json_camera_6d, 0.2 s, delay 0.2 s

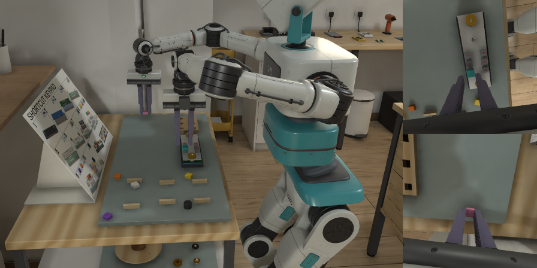R -224 -93 1651, -1 91 42, -100 0 -2, 19. L -54 21 1298, -1 91 42, 100 -2 7, 26. Base. Camera 653, 1 -91 -42
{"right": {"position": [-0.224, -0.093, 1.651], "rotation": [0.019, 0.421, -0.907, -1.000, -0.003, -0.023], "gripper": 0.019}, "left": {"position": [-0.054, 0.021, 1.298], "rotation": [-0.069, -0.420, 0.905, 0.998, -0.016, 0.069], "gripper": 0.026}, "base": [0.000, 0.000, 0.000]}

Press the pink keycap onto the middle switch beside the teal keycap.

{"right": {"position": [-0.184, -0.075, 1.570], "rotation": [0.035, 0.420, -0.907, -0.999, 0.007, -0.035], "gripper": 0.013}, "left": {"position": [-0.099, 0.053, 1.232], "rotation": [0.068, -0.418, 0.906, 0.998, 0.038, -0.058], "gripper": 0.026}, "base": [0.000, 0.000, 0.000]}
